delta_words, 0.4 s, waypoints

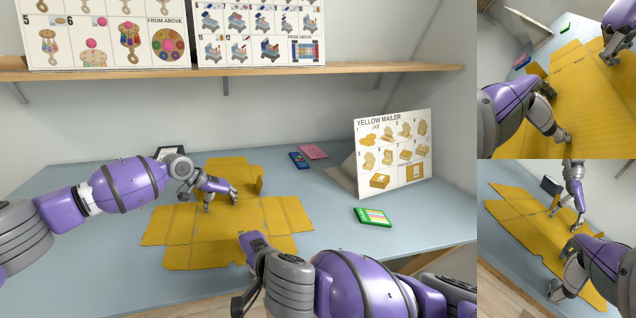R 26 477 193, -2 100 7, -30 -7 95, 30, tips 15 16 107, 16 79 108, 6 43 74, -10 40 66. L -64 461 365, -1 100 1, -93 0 -36, 84, tips 15 2 125, 21 -97 125, 4 -98 125, -12 -97 122. Base. Head -6 35. Camera 478, 0 58 82, 100 0 0

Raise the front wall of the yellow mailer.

R left 1 down 5 away 5 tipaway 0 close 1t500500500i500500500m500500499r500501500 L left 3 down 13 near 5 tipnear 2 tipleft 2 close 15t500500500i500500500m502510502r500501500 B500500500
